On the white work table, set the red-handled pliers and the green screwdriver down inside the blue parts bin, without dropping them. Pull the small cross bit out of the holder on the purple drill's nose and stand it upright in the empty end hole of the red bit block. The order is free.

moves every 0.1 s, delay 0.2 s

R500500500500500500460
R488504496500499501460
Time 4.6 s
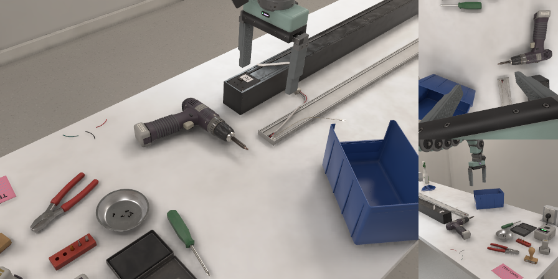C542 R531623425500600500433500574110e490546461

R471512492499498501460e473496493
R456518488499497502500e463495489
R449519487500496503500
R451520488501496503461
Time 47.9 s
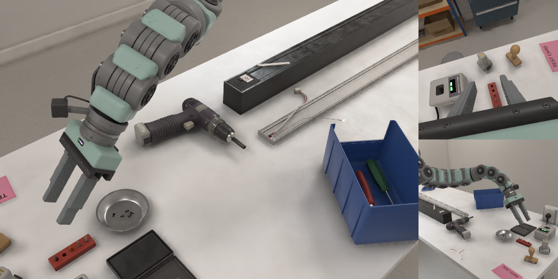C542 R436653367449577460439501580050e495602446

hold
hold
hold
hold
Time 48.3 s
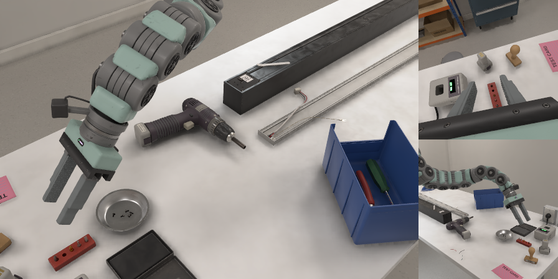C542 R436653367449577461440500580050e495604446

hold
hold
hold
hold
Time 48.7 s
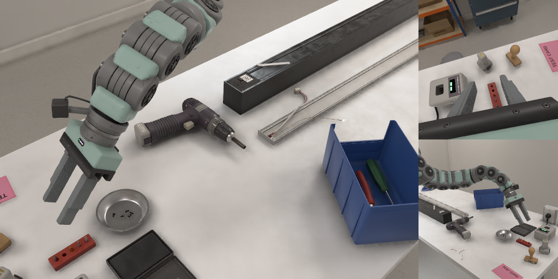C542 R436653367449576461440500580050e495604446

hold
hold
hold
hold
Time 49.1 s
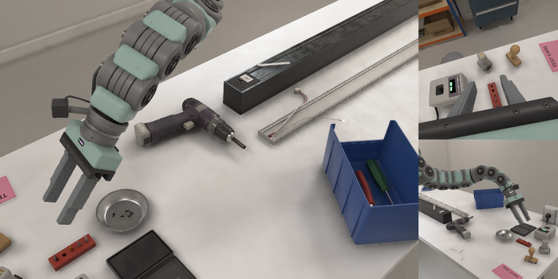C542 R436653367449576461440500580050e495604446

done
